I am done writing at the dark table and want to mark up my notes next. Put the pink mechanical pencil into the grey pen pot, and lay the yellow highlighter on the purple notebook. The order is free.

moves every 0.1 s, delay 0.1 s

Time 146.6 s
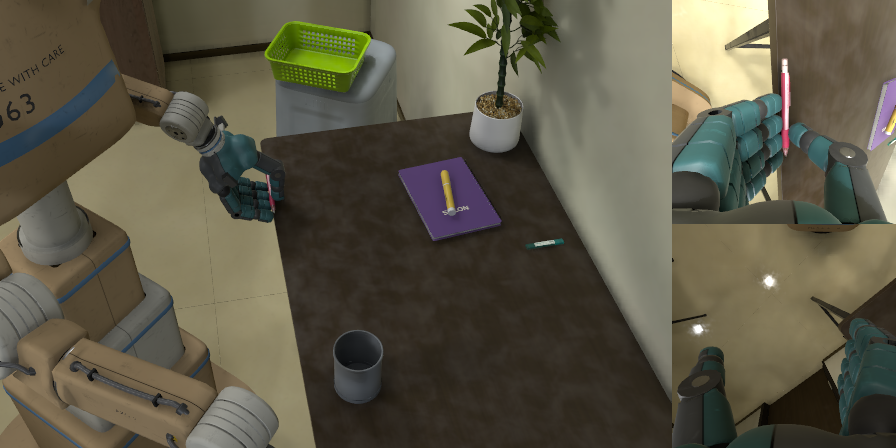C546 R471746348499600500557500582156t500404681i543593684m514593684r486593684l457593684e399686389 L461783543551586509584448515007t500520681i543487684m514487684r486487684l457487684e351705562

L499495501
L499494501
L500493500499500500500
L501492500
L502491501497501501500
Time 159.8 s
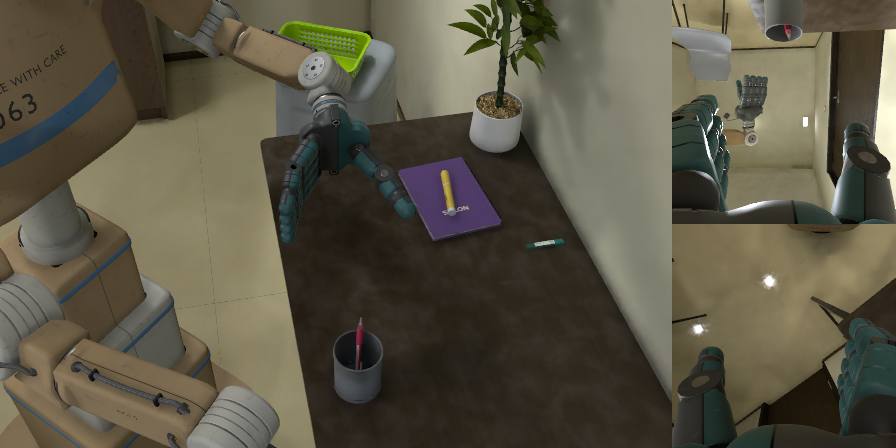C546 R471746348499600500557501582156t500404681i543593684m514593684r486593684l457593684e399687389 L501718467512526404599500513156t500596680i543407683m514407683r486407683l457407683e432709588

hold
hold
hold
hold
hold
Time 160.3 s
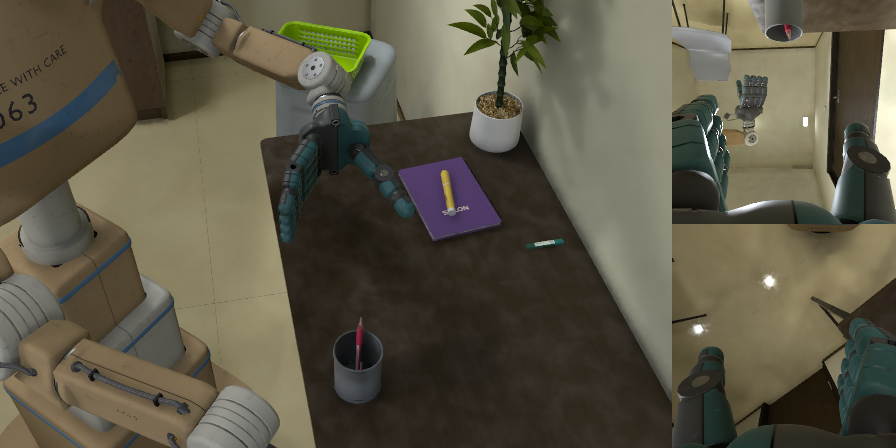C546 R471746348499600500557501582156t500404681i543593684m514593684r486593684l457593684e399687389 L501718467512526404599500513156t500596680i543407683m514407683r486407683l457407683e432709588

done
